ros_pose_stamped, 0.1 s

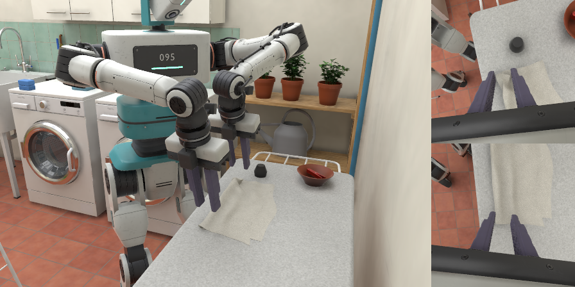R 575 -51 943, -11 22 -97, 84 53 2, 32. L 402 124 942, -25 29 -93, 77 64 -1, 32. Camera 1225 -338 1345, -85 40 -35, 42 91 1
right_pose: {position: {x: 0.5750, y: -0.0512, z: 0.9429}, orientation: {x: -0.478, y: -0.870, z: -0.067, w: 0.102}}
right_gripper: {position: 0.0317}
left_pose: {position: {x: 0.4024, y: 0.1240, z: 0.9425}, orientation: {x: -0.417, y: -0.888, z: -0.079, w: 0.176}}
left_gripper: {position: 0.0325}

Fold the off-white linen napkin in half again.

right_pose: {position: {x: 0.5782, y: -0.0482, z: 0.9468}, orientation: {x: -0.569, y: -0.812, z: -0.086, w: 0.100}}
left_pose: {position: {x: 0.4078, y: 0.1267, z: 0.9457}, orientation: {x: -0.415, y: -0.894, z: -0.069, w: 0.156}}
